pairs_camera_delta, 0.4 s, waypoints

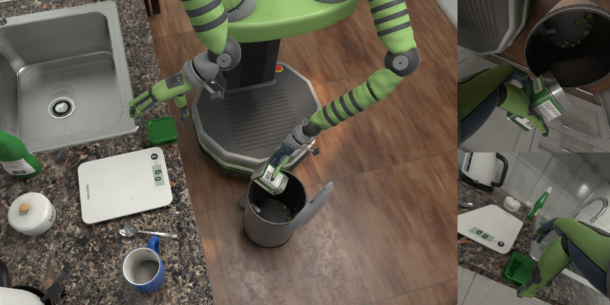R -175 -88 1029, -31 53 79, -91 6 -40, 105, tips 15 -20 143, 23 101 144, 6 101 144. L 147 93 1505, -57 79 -22, 34 -1 -94, 80, tips 16 7 145, 23 -88 144, 6 -88 145. Camera 1837, 1 -48 -88

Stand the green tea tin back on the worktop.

R: position x=+0 y=+0 z=+1 grip=+1 thumb thumb_x=+0 thumb_y=-1 thumb_z=+0 index index_x=+0 index_y=+0 index_z=+0 middle middle_x=+0 middle_y=+0 middle_z=+0 | L: position x=+8 y=+17 z=-14 rotation rx=+12.4 ry=-11.7 rz=-7.0 grip=-15 thumb thumb_x=+1 thumb_y=-20 thumb_z=+4 index index_x=-1 index_y=+20 index_z=-3 middle middle_x=-1 middle_y=+10 middle_z=-1
